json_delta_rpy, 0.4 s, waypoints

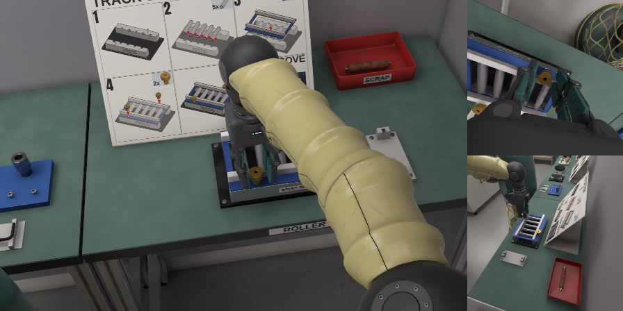R 619 -28 933, 0 0 -100, -90 44 0, 35. Camera 219 -543 1700, 38 55 -74, 77 -63 -7

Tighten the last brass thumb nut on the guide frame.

{"arm": {"position": {"x": 0.1, "y": 0.8, "z": -0.2}, "grip": 0.00}}
